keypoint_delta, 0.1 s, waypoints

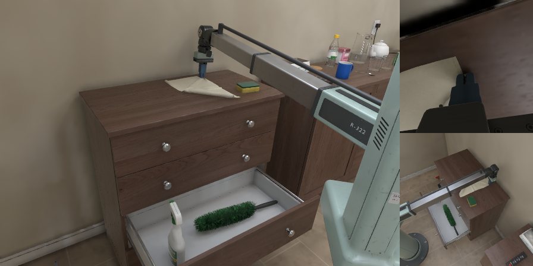R 22 439 1492, -6 100 -3, 90 7 43, 2. Camera 1355, 1 47 88, 100 -3 0

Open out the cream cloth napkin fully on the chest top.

R495481466503501515508498525
